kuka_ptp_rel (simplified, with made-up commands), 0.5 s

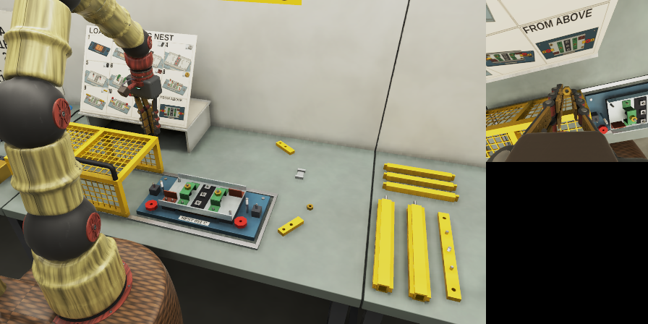R joints -10 8 28 93 0 50 24, 575 97 964, 2 0 -100, -24 -97 -1, 16. Torso joints 157. Camera -364 -461 1603, 77 22 -60, 25 -97 -2

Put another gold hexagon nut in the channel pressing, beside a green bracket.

PTP_REL {A1 7.17, A2 -11.05, A3 1.80, A4 11.09, A5 0.06, A6 -1.80, A7 -18.78}
GRIP(9.2)
